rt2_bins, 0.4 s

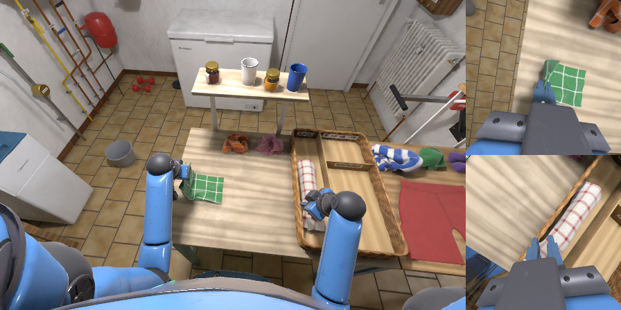R 411 -226 134, 40 14 -91, 72 -66 21, 18. L 491 243 107, 38 -5 -92, 0 -100 5, 3. Base. Head 6 54. Camera 103 7 818, 58 6 -81, 10 -99 0

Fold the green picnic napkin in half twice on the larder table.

0 128 128 128 128 128 128 206 127 160 124 94 128 127 246 128 128 128 128 128
